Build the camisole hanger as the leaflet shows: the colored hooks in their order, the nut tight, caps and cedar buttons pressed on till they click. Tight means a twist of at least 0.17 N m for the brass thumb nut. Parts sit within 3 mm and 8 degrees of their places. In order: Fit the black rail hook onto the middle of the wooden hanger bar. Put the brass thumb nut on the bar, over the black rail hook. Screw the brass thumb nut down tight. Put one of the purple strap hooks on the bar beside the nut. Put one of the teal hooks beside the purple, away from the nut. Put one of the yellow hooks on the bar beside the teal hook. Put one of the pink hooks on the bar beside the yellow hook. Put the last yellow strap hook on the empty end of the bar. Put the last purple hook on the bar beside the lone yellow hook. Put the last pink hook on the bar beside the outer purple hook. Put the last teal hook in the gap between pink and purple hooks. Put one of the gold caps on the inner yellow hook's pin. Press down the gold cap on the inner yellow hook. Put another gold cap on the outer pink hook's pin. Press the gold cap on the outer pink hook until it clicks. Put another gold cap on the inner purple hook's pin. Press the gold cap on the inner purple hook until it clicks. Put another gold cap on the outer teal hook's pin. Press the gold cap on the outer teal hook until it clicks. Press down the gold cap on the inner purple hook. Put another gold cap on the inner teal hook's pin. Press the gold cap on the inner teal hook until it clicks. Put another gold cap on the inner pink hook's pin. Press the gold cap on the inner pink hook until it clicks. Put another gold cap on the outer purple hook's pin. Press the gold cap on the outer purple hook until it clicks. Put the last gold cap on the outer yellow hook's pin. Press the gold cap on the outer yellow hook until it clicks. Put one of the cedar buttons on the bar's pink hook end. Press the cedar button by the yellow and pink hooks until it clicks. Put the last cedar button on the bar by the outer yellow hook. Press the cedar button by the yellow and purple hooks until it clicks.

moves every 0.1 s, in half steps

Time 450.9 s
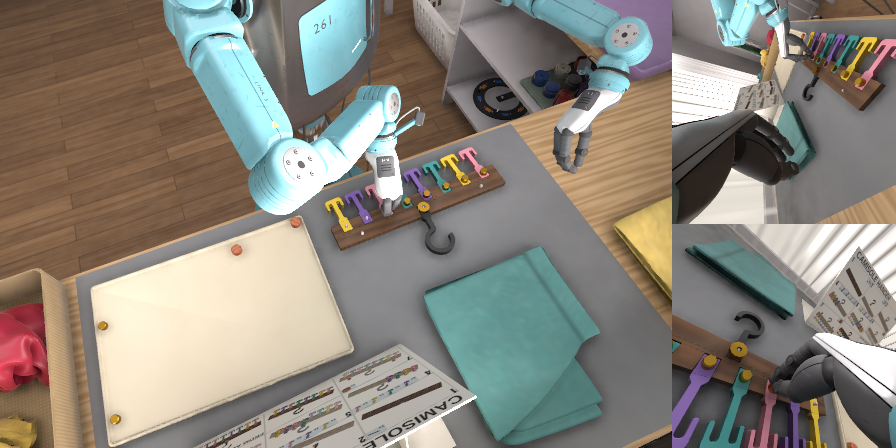C560 R517712382500600500507500400000t515542624i524549625m506549624e474642352 L604685385517586452586511550010t515466624i521441625m504441625e578646475

R498492501t500501499i500501500m500503501
Rt500494500i500506500m501509500
Rt500488501i500510500m500512501
Rt500489501i500512501m500511501
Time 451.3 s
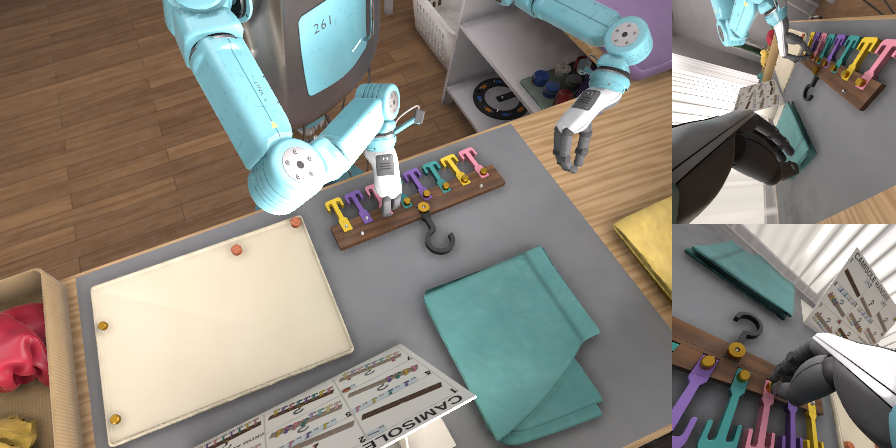C560 R517711382500600500507500400003t515537624i524553625m506557625e474642352 L604684385517586452586510550010t515466624i521441625m504441625e578645475

Ri500511500
Ri499506500
hold
hold
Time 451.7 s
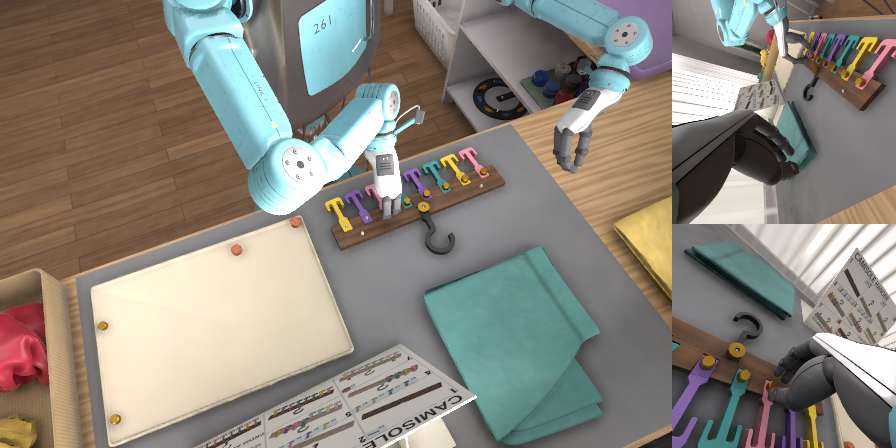C560 R517711382500600500507500400018t515530625i524564625m506563626e474642352 L604684385517586452586510550010t515466624i521441625m504441625e578645475

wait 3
R500508500
R499514498
R498516499
R498514501
